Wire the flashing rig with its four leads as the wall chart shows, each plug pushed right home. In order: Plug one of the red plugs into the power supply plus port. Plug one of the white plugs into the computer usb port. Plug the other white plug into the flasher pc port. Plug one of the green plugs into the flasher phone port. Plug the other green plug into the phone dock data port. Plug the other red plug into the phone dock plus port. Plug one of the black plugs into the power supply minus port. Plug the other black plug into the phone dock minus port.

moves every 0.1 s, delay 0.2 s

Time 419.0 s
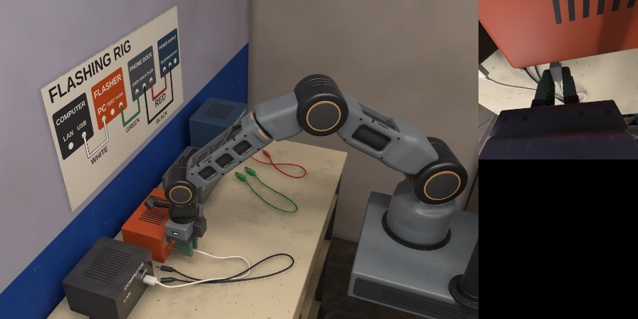C534 R466706456501600500536499593016e538610458

hold
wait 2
R499500500
R498500501
R497500502
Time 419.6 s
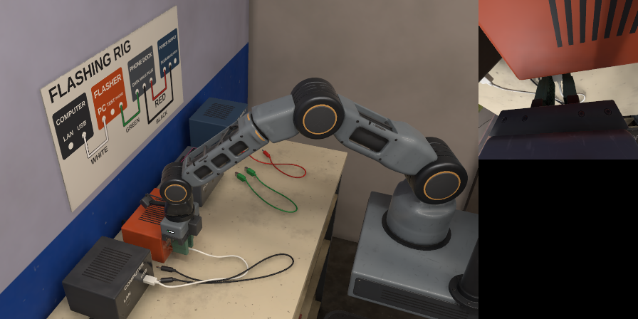C534 R465706456501600500536499593016e537611459

R497500502
R497500501
R498500501
R498500501
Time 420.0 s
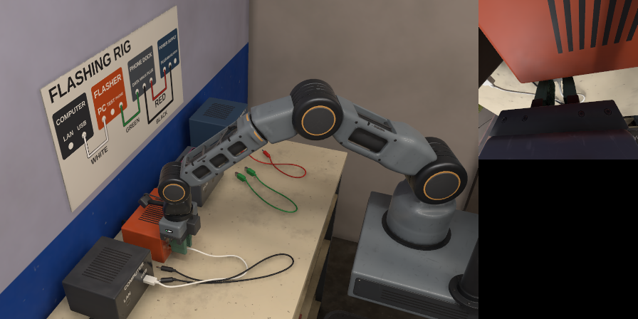C534 R464706457501600500536499593016e536612459

R498500501
R497499501
R497499502
hold
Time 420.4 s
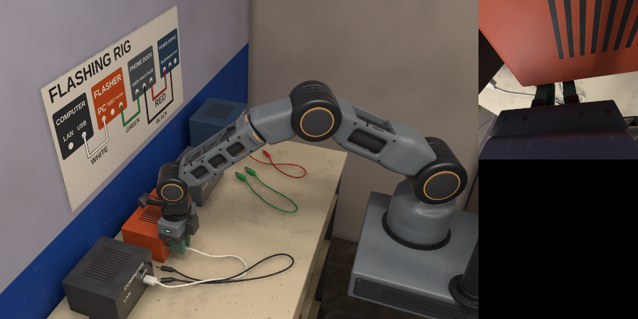C534 R463706457501600500536499593016e536613459

hold
R497499501
R496499502
R495499502
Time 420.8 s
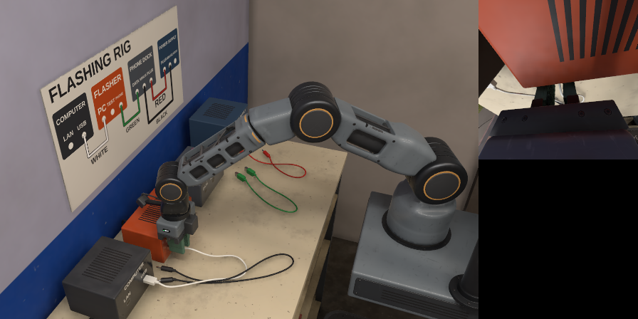C534 R463706457502600500536499593016e536614459

R495499502
R494499503
R493499503
R493499503
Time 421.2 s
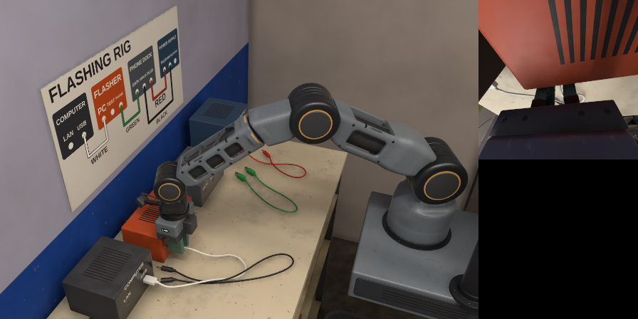C534 R463706458502600500536499593016e535615459

R494499502
R495499502
hold
R494499503
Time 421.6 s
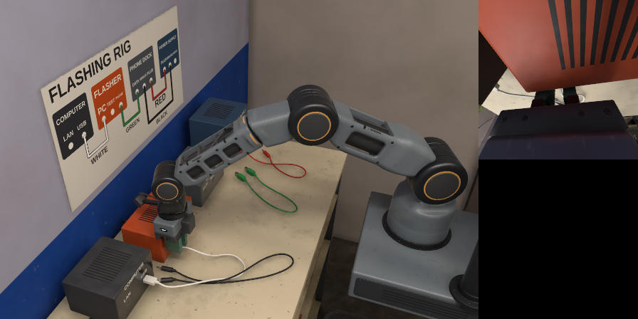C534 R462706458503600500535499593016e535616459

hold
hold
hold
R493499503
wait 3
R494499502
R496499502
R498499501
R500499500
